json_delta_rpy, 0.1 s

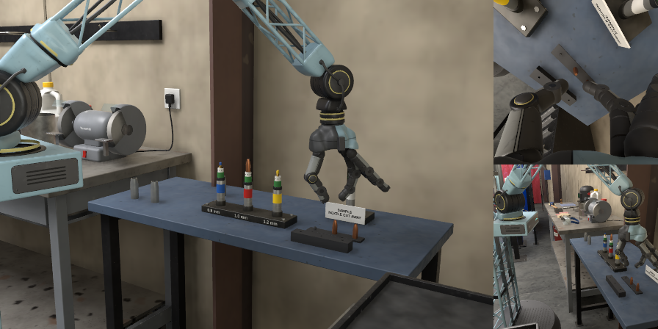R 697 -403 112, 5 -4 -100, 84 -54 6, 24, tips 0 -25 176, 30 125 157, 0 23 178, -30 123 159. Camera -339 -1160 449, 68 70 -20, 72 -69 0

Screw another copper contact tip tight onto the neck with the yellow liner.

{"arm": {"position": {"x": 0.9, "y": -1.6, "z": -10.9}}}
